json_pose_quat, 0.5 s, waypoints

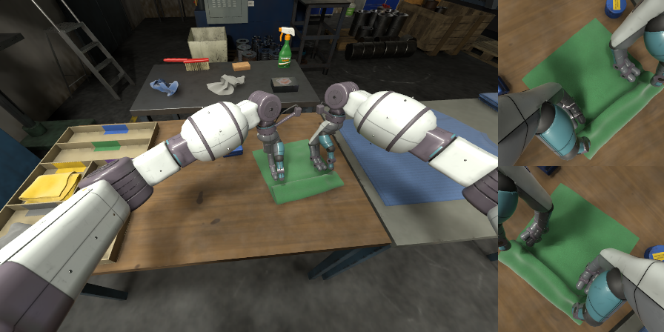R 631 -343 855, -78 -12 -61, 57 27 -78, 29, tips 21 34 153, 30 83 154, 6 83 155. L 604 -161 859, -78 -13 -61, -62 7 78, 28, tips 21 -34 153, 30 -82 154, 6 -82 155. Base. Head -6 50. Camera 206 -7 1406, 63 -6 -77, -10 -100 0
{"right": {"position": [0.631, -0.343, 0.855], "rotation": [0.316, -0.520, -0.731, 0.308], "gripper": 0.029, "thumb": [0.021, 0.034, 0.153], "index": [0.030, 0.083, 0.154], "middle": [0.006, 0.083, 0.155]}, "left": {"position": [0.604, -0.161, 0.859], "rotation": [0.362, 0.630, -0.637, -0.255], "gripper": 0.028, "thumb": [0.021, -0.034, 0.153], "index": [0.030, -0.082, 0.154], "middle": [0.006, -0.082, 0.155]}, "base": [0.000, 0.000, 0.000], "head": [-0.099, 0.881]}

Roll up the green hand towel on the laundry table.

{"right": {"position": [0.623, -0.344, 0.871], "rotation": [0.213, -0.550, -0.779, 0.212], "gripper": 0.038, "thumb": [0.021, 0.028, 0.153], "index": [0.030, 0.087, 0.154], "middle": [0.006, 0.088, 0.154]}, "left": {"position": [0.593, -0.164, 0.873], "rotation": [0.246, 0.671, -0.678, -0.174], "gripper": 0.036, "thumb": [0.021, -0.029, 0.153], "index": [0.030, -0.087, 0.154], "middle": [0.006, -0.087, 0.155]}, "base": [-0.001, 0.000, 0.000]}
